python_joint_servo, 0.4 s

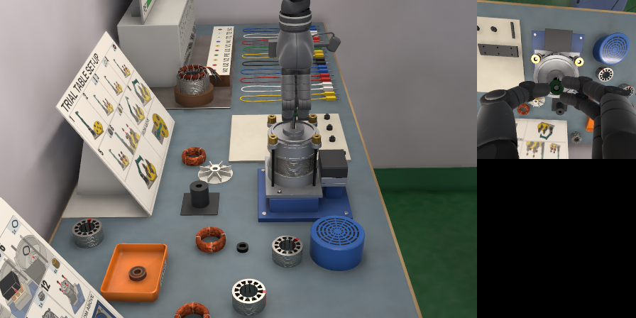R joints 127 37 -121 119 -70 22 57, 666 -189 206, -1 0 -100, -35 94 0, 16, tips 0 -22 158, 15 17 160, -15 17 160. Torso joints 663. Base. Camera 383 782 727, 33 -78 -53, -93 -37 -3
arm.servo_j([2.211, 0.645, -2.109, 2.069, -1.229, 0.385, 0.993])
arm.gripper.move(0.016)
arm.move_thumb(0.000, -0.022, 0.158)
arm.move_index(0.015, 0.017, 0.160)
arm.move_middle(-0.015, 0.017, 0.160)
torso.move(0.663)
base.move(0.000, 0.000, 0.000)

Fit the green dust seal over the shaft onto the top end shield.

arm.servo_j([2.179, 0.646, -2.114, 2.074, -1.215, 0.348, 1.000])
arm.gripper.move(0.001)
arm.move_thumb(0.000, -0.020, 0.157)
arm.move_index(0.015, 0.014, 0.159)
arm.move_middle(-0.015, 0.014, 0.159)
